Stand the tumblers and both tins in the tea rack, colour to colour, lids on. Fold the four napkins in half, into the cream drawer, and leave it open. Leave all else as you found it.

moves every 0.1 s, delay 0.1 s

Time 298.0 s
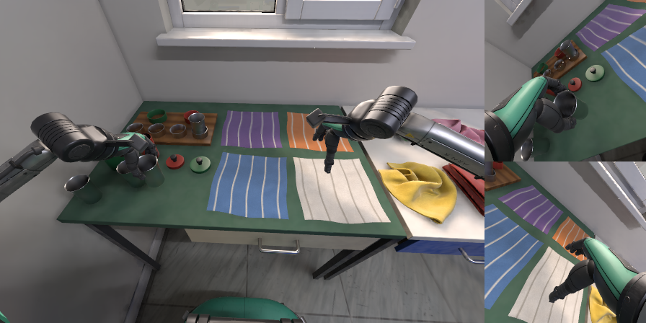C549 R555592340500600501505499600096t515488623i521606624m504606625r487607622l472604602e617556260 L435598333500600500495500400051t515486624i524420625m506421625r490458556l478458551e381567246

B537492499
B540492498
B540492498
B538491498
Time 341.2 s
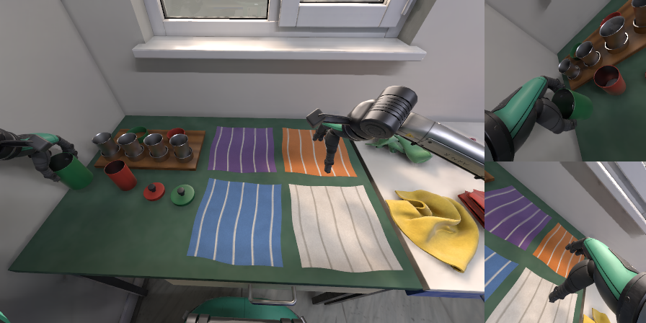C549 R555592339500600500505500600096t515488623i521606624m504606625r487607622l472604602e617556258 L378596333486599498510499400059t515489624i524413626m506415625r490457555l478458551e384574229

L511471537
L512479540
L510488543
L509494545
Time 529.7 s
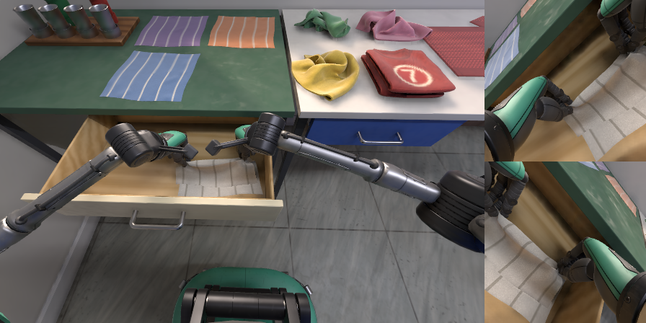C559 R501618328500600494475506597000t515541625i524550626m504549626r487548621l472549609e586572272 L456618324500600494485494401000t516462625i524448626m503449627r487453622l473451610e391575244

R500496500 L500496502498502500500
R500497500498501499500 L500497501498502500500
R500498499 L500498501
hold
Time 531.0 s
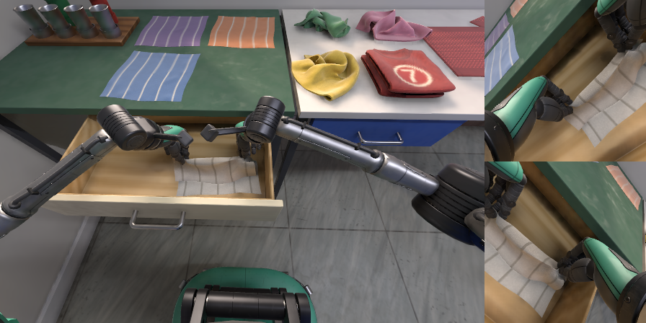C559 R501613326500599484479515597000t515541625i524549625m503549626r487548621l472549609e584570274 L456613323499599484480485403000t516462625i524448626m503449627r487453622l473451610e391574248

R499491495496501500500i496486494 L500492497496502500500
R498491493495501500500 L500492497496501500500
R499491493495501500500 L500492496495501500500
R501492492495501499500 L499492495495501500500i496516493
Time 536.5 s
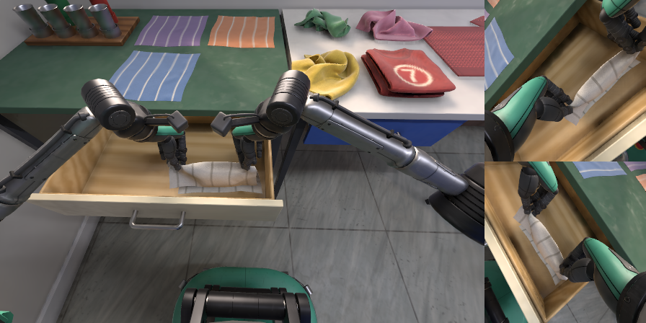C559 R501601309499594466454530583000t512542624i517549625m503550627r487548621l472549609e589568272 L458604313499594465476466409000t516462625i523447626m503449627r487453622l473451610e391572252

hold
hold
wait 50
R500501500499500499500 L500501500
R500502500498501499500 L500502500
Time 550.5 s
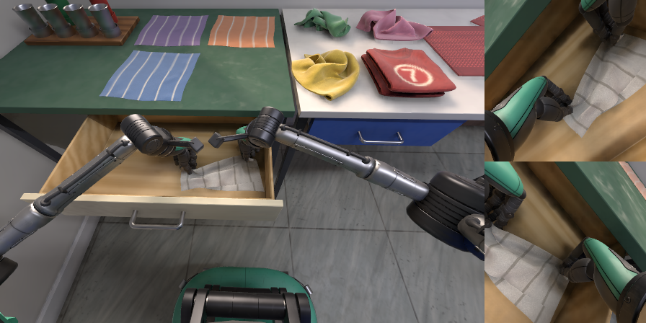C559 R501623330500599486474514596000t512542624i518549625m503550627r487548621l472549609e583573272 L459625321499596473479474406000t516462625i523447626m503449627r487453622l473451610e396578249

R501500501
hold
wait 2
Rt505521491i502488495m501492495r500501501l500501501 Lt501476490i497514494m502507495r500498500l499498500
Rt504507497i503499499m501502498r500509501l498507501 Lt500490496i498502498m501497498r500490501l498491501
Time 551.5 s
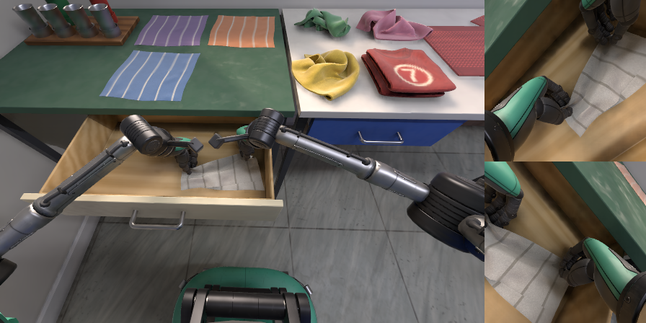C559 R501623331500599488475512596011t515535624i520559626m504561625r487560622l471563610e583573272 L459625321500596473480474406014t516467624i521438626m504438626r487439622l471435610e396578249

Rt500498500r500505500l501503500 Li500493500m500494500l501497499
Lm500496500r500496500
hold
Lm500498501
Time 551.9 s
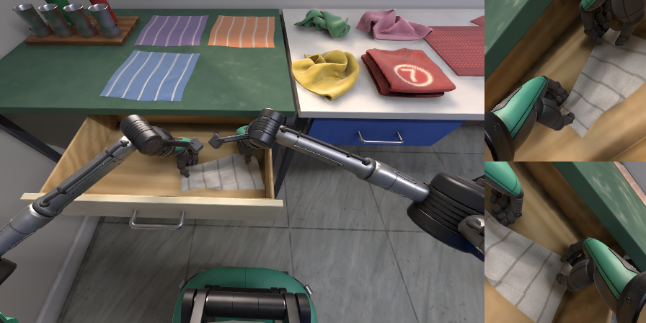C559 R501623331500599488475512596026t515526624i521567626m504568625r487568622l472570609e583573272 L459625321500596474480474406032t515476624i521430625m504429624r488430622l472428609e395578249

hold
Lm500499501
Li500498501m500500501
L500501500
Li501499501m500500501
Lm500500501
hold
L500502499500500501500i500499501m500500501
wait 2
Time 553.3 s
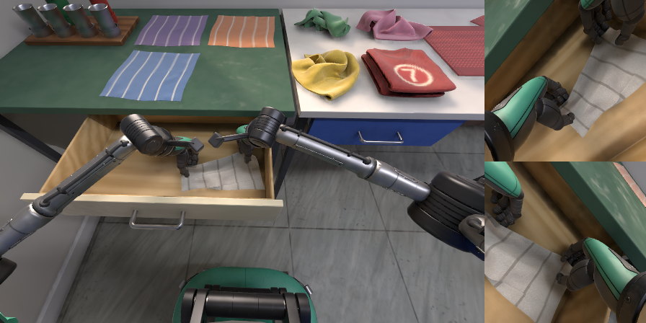C559 R501622331500599488475512596026t515526624i521567626m504568625r487568622l472570609e583573272 L459624321499597474480474406031t515476624i521429626m504430626r488430622l472428609e396578249

R499486495499500500500 L499486498501500499500
R499486494498500500500 L499486497502500499500
R499485493497500500500 L498488496503500500500
R500486493497500500500 L498488496503500500500
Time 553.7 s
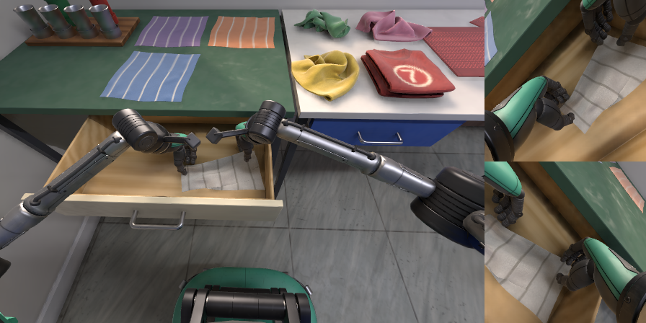C559 R501616329500599486475513596026t515526624i521567626m504568625r487568622l472570609e584571273 L459618320500597476480476405030t515476624i521430625m504431625r488430622l472428609e393576248

R500487493497499500500 L498490497502500500500
R500491494 L498492497501500500500
hold
R500499499499500500500 L500498500
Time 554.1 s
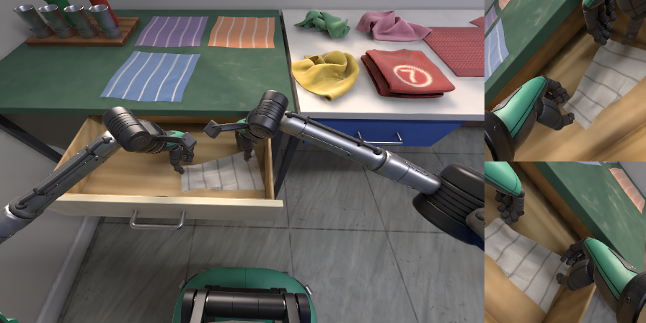C559 R501612327500599483474516595026t515526624i521567626m504568625r487568622l472570609e584570274 L458615319500598478480479404030t515476624i521430625m504431625r488430622l472428609e392575248

hold
hold
hold
R500500500501500500500m500499500 L500500500501500500500
R500501501502501500500 L500500500502499500500
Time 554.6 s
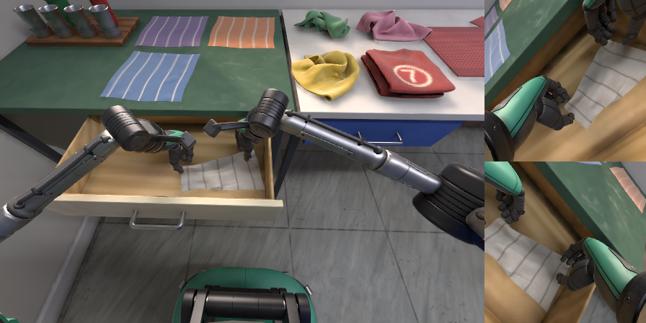C559 R501612327500598482474517595026t515526624i521567626m504568625r487568622l472570609e584570274 L458615319499598478480479404030t515476624i521430625m504431625r488430622l472428609e392575248

R500503502504501500500t500502500i500498500r500499500l500499500 L499501501503498500500e496497498
R499503503505501500500t500506499i499496499m500499500 L499502501504498500500
R499504503505502500500t500500501i500499500 L500502502505499500500t501499500
R499503504505502500500t500499500 L500502501505499500500t501494499i500502500m500502500
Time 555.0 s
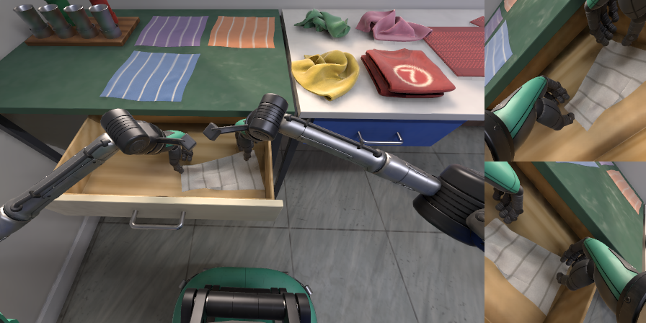C559 R501613327500599487475512596023t515529624i521565625m504566625r487567622l472569609e585570273 L458615320500598482482482403030t515476624i521430625m504431625r488430622l472428609e391574247

R499504504505502500500r500499500l500499500 L499502501504498500500t500499500i500499500m500501500
R499504503505501500500 L499503501504498500500i500500501m500499500
R499505502505501500500i500499500 L499503502504498500500m500499500r500501500l501501500
R499504502505501500500t500505499i500497499m500499500 L499503502504498500500i500501500
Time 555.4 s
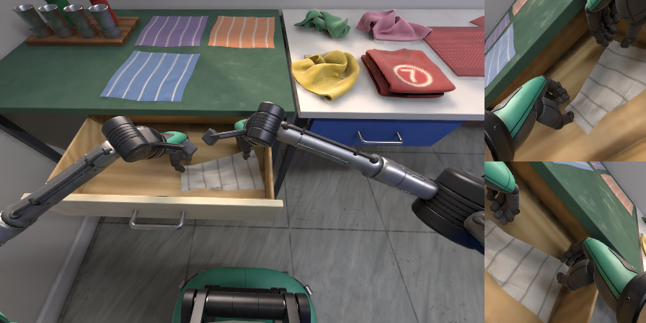C559 R500614329499600494478506597023t515528624i521565626m504566625r487566622l472568609e584572272 L458616321500599488484489402028t515474624i521430625m504432625r488430622l472428609e390574245

R498504503505502500500t500502501i500499500r500499500l500499500 L499503502504498500500
R498504503505502500500t500502500i500498500 L500503503505498500500
R498504504505501500500t500499500i500500501m500499500r500499500l500499500 L500503502505499500500i500501500
R499504504505501500500m500499500 L500502502504499500500
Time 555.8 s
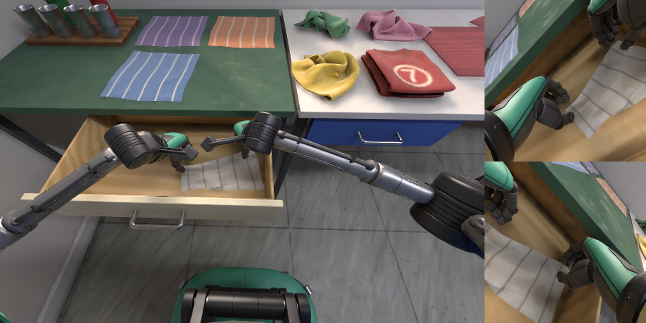C559 R500616331499600501480499598020t515530624i521564625m504565625r487565622l472567610e584573271 L457618322500600494486494401028t515475624i521431625m504431625r488431622l473429609e390575243

R499504504505501501500t500500501i500501500 L500502501503499500500
R500504503504501501500 L500502501503499500500
R501504504 L500503500
R501504505 L500503501
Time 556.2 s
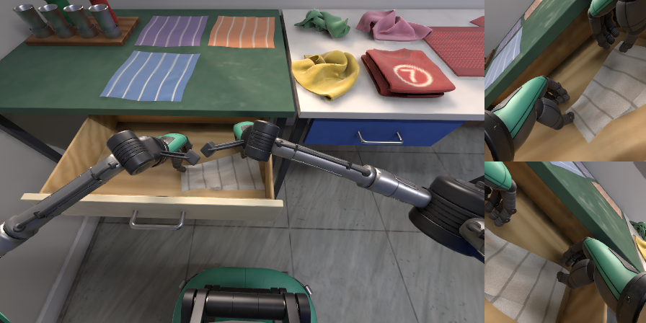C559 R499618333499600507481493598020t515530625i521564626m504564625r487565622l472567610e584574270 L457619323501600499488499401028t515475624i521432625m504431625r488431622l473429609e390575242

R500504505 L500503501
R501504505 L500503501
R501504505 L500503501
R501503504 L500503501
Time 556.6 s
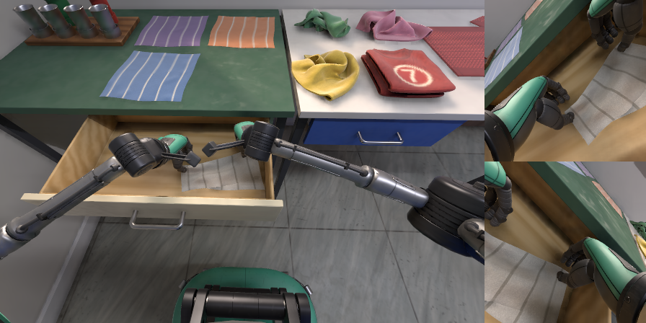C559 R500620335499600507481492598019t515530625i521564626m504564625r487565622l472567610e583574270 L457620323501600500488500401028t515475624i521432625m504431625r488431622l473429609e390576241

R500503504e499497503 L500503501
R501504504 L500503500
R501504504 L501503500
R501505502 L500503500
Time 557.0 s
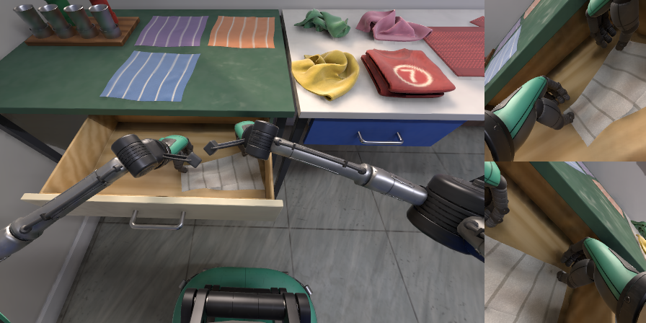C559 R500621337499600508481492598019t515530625i521564626m504564625r487565622l472567610e583574271 L457621324501600500488500401028t515475624i521432625m504431625r488431622l473429609e391576241

R500505502 L500504500
R500506501 L500504500
R499506500 L500504500
R499506500 L500504500
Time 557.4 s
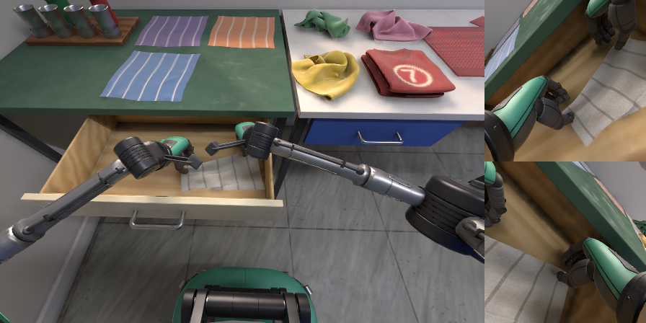C559 R500623338499600507481492598019t515530625i521564626m504564625r487565622l472567610e582574271 L457623324500600500488500401028t515475624i521432625m504431625r488431622l473429609e391577241

R499505500 L500504500
R500504500 L500503500
R500502500 L500502500
hold
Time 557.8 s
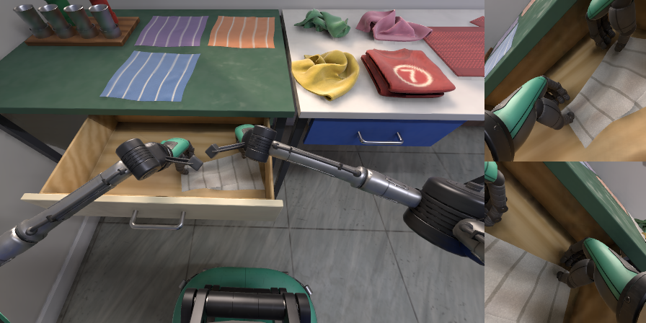C559 R500626337499600507481492598019t515530625i521564626m504564625r487565622l472567610e582575271 L457625324501600500488500401028t515475624i521432625m504431625r488431622l473429609e391577241

hold
Rt500499499
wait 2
R499500500
R499501499i500499499r500497500l500496500 Lt500496500i500503500m500504500r500504500l500504500
R500501498t500505499i500496499m500499500r500494500l500494500 L500500499t500495499i500503499m500501499r500506500l500506500
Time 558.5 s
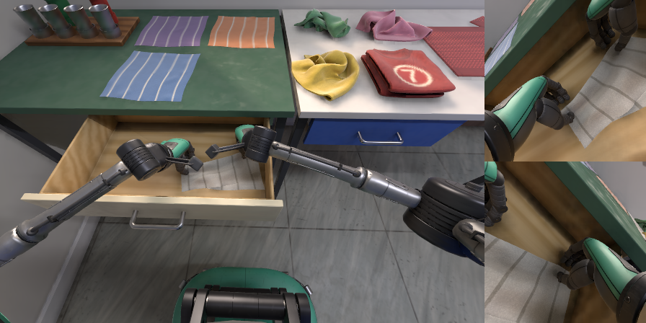C559 R500626338499600507481492598020t515529624i521564626m504564625r487565622l472567610e582575271 L457625324501600500488500401028t515475624i521432625m504431625r488431622l473429609e391577241

R500501497t500500501i500498500r500499500l500498500 L500500498t500500501i500502500m500501500r500502500l500501500
R500500497t500502501i500497501m500495500r500498500l501498500 Lt500497500i500504500m500504500r500503500l500504500
R500500497t500502501i500497500r500496500l501497500 Lm500508500r500505500l500505500
Rt500503500i500495500m500495500 L499500499t500495500i500505500m500505500
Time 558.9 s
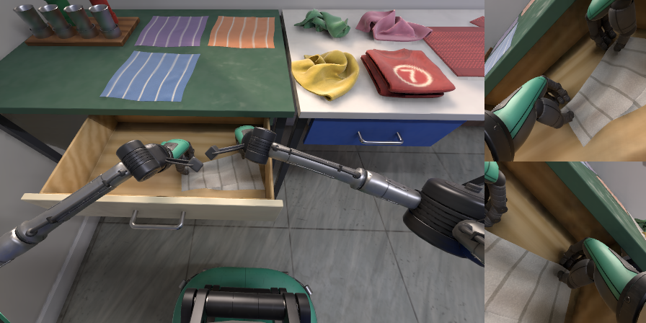C559 R500626337499600508481492598013t515533624i521561626m504561625r487561622l472562610e582576270 L457625323501600500488500401020t515471624i521437625m504436625r488436622l473435609e391577240

R501501498t501504500i500495500m500495500r500495500l500494500 L499499498i500505500m500505500r500506500l500505500
R501500497t501504500i500495500m500495500r500495500l500494500 Lt500496500i500505500m500504500r500505500l500505500
R501500497t500504500i500494500m500495500r500495500l500494500 Lt500496500i500505500m500505500r500506500l500505500
Rt500505500i500494500m500494500r500495500l500494500 Lt500495500i500505500m500505500r500506500l500505500
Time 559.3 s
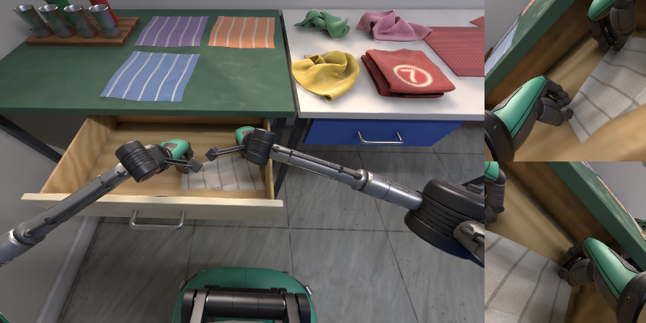C559 R500626336499600508481492598005t515536624i521556626m504556626r487555622l473556610e582576270 L457625323501600500488500401010t515467624i521442625m504442625r488443622l472441609e391577240

Rt500505500i500493499m500494500r500495500l500495499 Lt500496500i500505500m500505500r500506500l500505500
Rt500505500i499493498m500494499r500495500 Lt500495500i500506500m500505500r500506500l500505500
Rt500506500 Lt500495500i500506499m500505500l500505500
Rt500507499m500497499 Lt500494500i500506499m500505500l500504500
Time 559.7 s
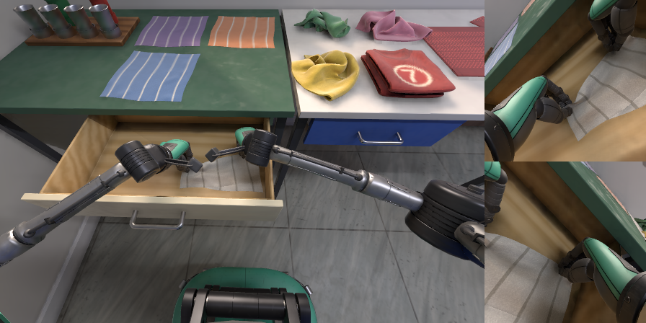C559 R500626335499600508481492598000t515540625i522550626m504550626r487548622l473549609e583576270 L457625323501600500488500401001t515463625i521447626m504448625r488451622l472447609e391577240

Ri500497499 Lt500492498i499505498m500502499
Rt502514495i499492497m501496498 Lt501482494i498511496m500505497
Rt503522491i498487495m501493497 Lt502473489i498514494m501508496
Rt504525488i498485493m501493496 Lt503471488i498515494m501509496
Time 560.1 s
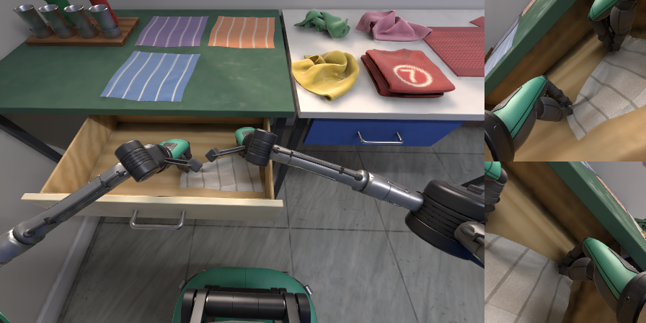C559 R500626335499600508481492598000t514542625i521550626m504548626r487547622l472549609e583576270 L457624323501600500488500401000t515464626i521449626m504448626r488453622l472451609e391577240

Ri499485494 Li498516493
Rt505521490
hold
Rm501494497
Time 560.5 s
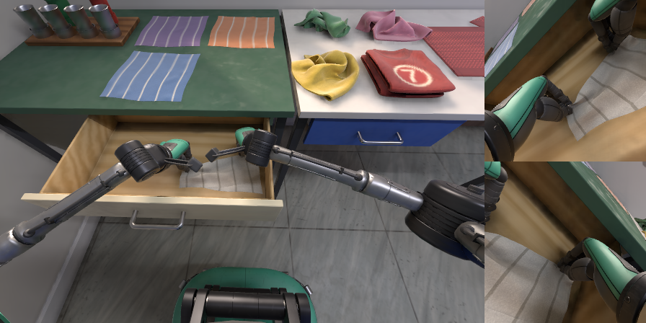C559 R500626335499600507481492598000t515546623i524550625m504547625r487547622l472549609e583576270 L457624323501600500488500401000t516463626i522448626m504449626r488453622l472451609e391577240

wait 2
Rt503520491
hold
R500497500 L500499500
R500495499 L500497500
R500493499 L500495501499499501500
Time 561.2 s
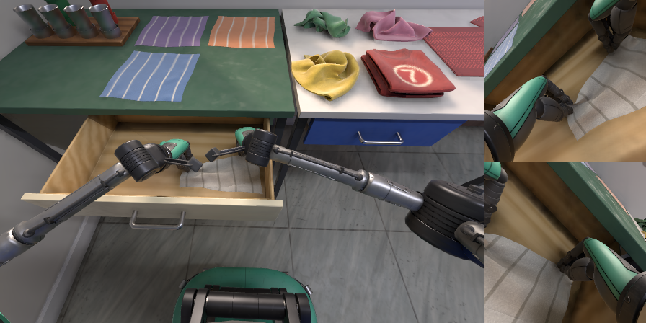C559 R500626335499600508481492598000t515546624i524549625m504548625r487547622l472549609e583576270 L457624323501600500488500401000t516463626i523448626m504449627r488453622l472451609e391577240

R501492498 L500494502
R501492498 L501493502499501500500
R500493497499500500500 L501493501498502500500
R499494497 L501493502497502500500
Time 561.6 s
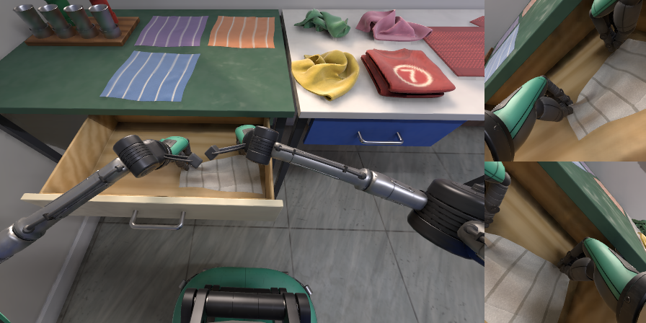C559 R500623335499600507481492598000t515546624i524549625m504548625r487547622l472549609e583575270 L457622323500600498488498401000t516463626i523448626m504449627r488453622l472451609e391577241

R499494497498500499500 L500494502497502500500
R500495497t500497501i497502500m500503500r500504500l500504500 L500495502
R500495497 L499496502498501500500
L499497501
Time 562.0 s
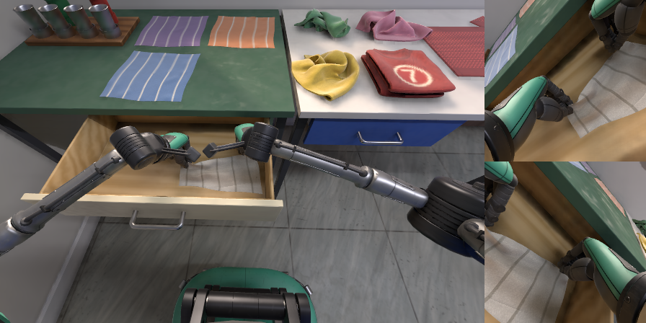C559 R500621333499600505481495598000t515544624i523552626m504549625r487549622l473551609e583575270 L457620324500600495486495401000t516463626i523448626m504449627r488453622l472451609e391576243

R500498499t502514494i498490496m500497498
Rt502518493i498488496m500496498
Rt503518492i498488495
Rt502512495i499489496
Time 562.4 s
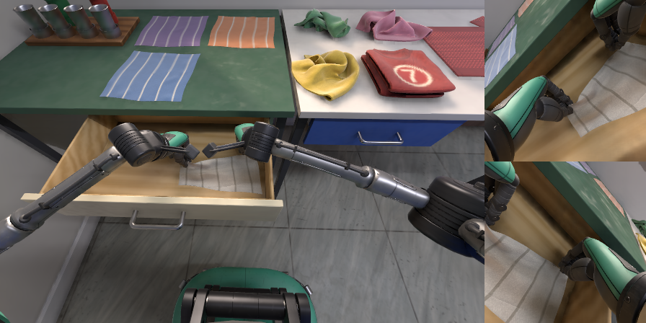C559 R500620333499600505481495598000t514547623i521553626m504550625r487550622l472553609e584574270 L457619324500600494485494401000t516463626i523448626m504449627r488453622l472451609e391576244

Rt502508497i500491497m500497499
Rt503510496i500490496m500497498
Rt502508497i499492497m500498499
Rt502507497
Rt502511496i498491497m501497499
Ri498491496m501497498
Rt502510496i499491496
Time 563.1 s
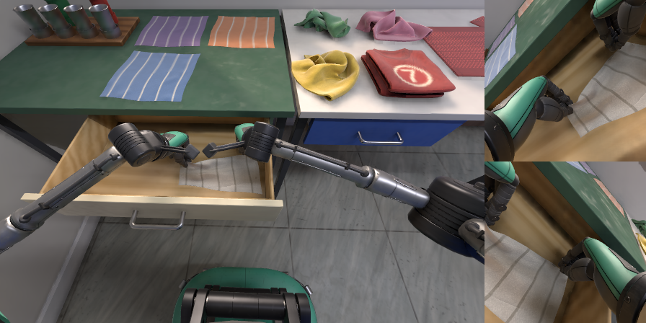C559 R500620333499600505481495598000t514546623i522553626m504550625r487550622l472553609e584574270 L457619324500600494485494401000t516463626i523448626m504449627r488453622l472451609e391576244

Rt502508497i499492497m500498499
Rt503514494i499489496m500496498
Rt503515494i499488496
Rt502512495i499489496
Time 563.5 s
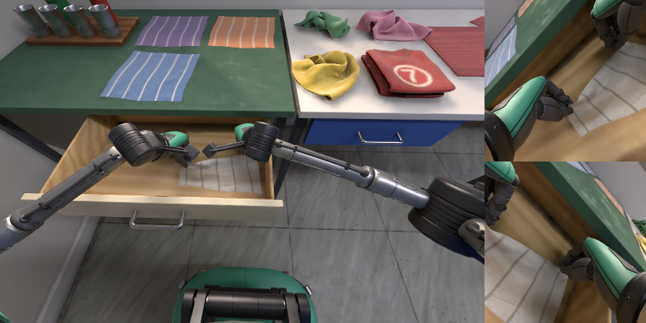C559 R500620333499600505481495598000t514547623i522553626m504550625r487550622l472553609e584574270 L457619324500600494485494401000t516463626i523448626m504449627r488453622l472451609e391576244

Rt502508497i498491497m501497499
Rt502506498i498493497m501498499
hold
Rt502506498
hold
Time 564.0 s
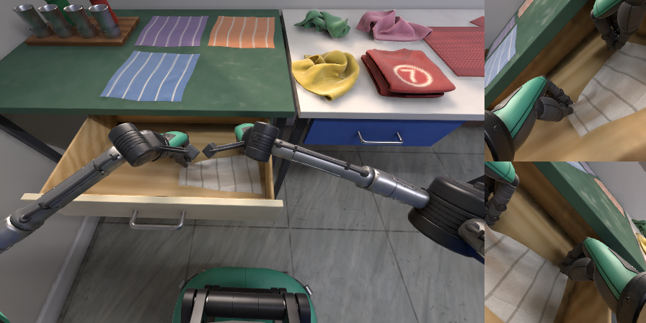C559 R500620333499600505481495598000t514545624i521551626m504550625r487550622l472553609e584574270 L457619324500600494485494401000t516463626i523448626m504449627r488453622l472451609e391576244

Rm500498499
Rt502508497
Ri499495498
hold
Rt502509497i499494498
Rm500498499
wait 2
Ri500494498
Rt502508498
hold
Rt502505498i499495498
Rt502501500i499498499m501500500
hold
Rt502504498m500499499
R500500500t501503498i500501500m500500499r500501500l500501501
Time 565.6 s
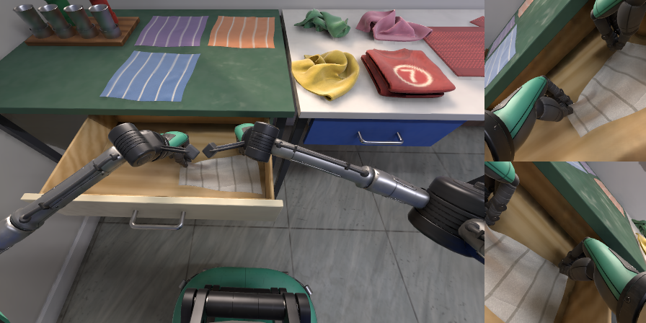C559 R500620333499600505481495598000t514544625i521551626m504550626r487550622l472553609e584574270 L457619324500600494485494401000t516463626i523448626m504449627r488453622l472451609e391576244

R500501500500499500500t501500500m500501500r500502500l500502501
R500502500500498500500t501495500i500503499m500505500r500505500l500505500
R500503500500498500500t501491501i500508500m500509501r500508500l500506500
R500502500500498500500t501494500i500507500m500505500r500505500l500504500
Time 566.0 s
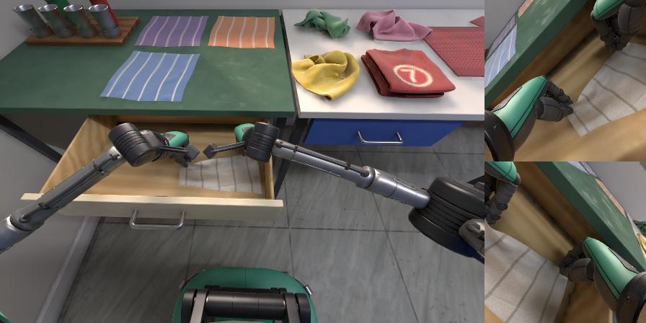C559 R500621333499600505479495598000t514539624i521554625m504555625r487556622l472558609e584574270 L457619324500600494485494401000t516463626i523448626m504449627r488453622l472451609e391576244

R500502500500498500500t501494500i500506500m500504500r500504500l500505500
R500502500501498501500i500503500m500503500r500503500
R500503501t500491500i500508500m500509500r500509500l500508500
R500504500500499500500t500488500i500512500m500512500r500509500l500512500
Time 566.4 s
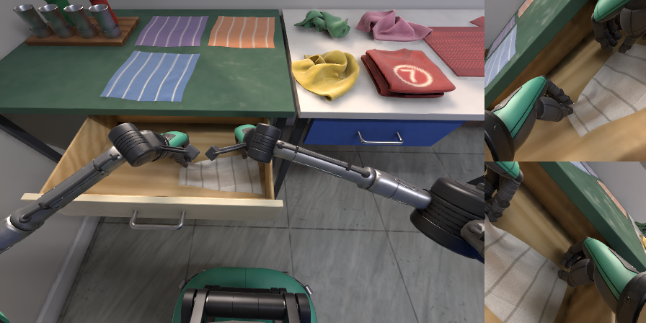C559 R500622333499600506477494597012t515534624i521560626m504560625r487560622l472563609e584574270 L457619324500600494485494401000t516463626i523448626m504449627r488453622l472451609e391576244

R500505500m500510500r500510500
R500506499
R501506500
R501506500e501499501
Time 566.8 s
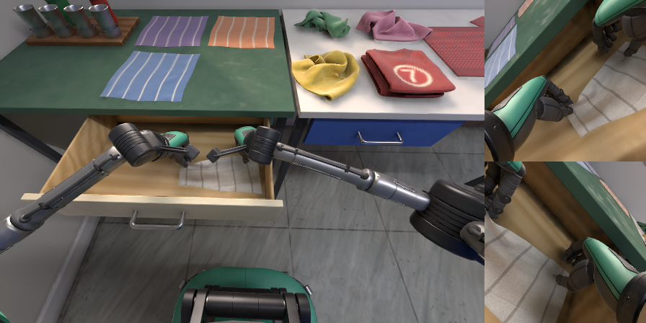C559 R500624333499600506477494597034t515523624i521571625m504571625r487572622l472574609e584575269 L457619324500600494485494401000t516463626i523448626m504449627r488453622l472451609e391576244

R500505500
R500503500
hold
hold
